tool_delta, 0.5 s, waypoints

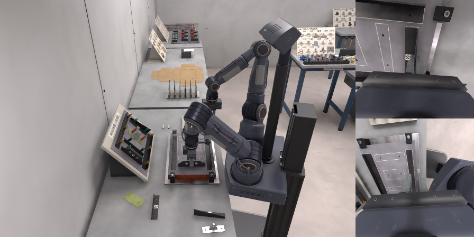R 173 893 1395, 0 100 0, 100 0 -2, 17. L 47 1031 1149, 0 100 0, -2 0 -100, 2. Base. Camera 1966, -2 54 84, 100 3 0

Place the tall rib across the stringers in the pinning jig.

L500500511500499500498 B500500500
